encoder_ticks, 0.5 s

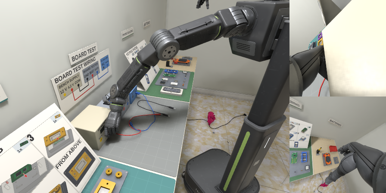R joints 122 33 -97 94 85 -81 62, 560 -97 518, 0 0 -100, 100 0 0, 81, tips 13 -10 103, 18 89 104, 3 89 105, -11 90 102, -24 88 86. L joints 44 80 -111 51 -94 47 -54, 163 754 34, 1 1 -100, 73 -68 0, 13, tips 14 -20 91, 14 -56 92, 5 -37 56, -9 -35 49, -18 -34 44. Torso joints 877. Base. Camera -430 883 596, 76 -39 -52, -47 -89 -1
3436,2420,950,3119,3015,1125,2755,81,13,-10,103,18,89,104,3,89,105,-11,90,102,-24,88,86,2544,2956,781,2631,980,2580,1439,13,14,-20,91,14,-56,92,5,-37,56,-9,-35,49,-18,-34,44,877,0,0,2048

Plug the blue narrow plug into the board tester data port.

3436,2420,950,3119,3015,1124,2755,81,13,-10,103,18,89,104,3,89,105,-11,90,102,-24,88,86,2571,3000,788,2693,935,2603,1461,14,15,-20,91,14,-58,92,5,-36,62,-9,-34,54,-18,-33,49,877,0,0,2048
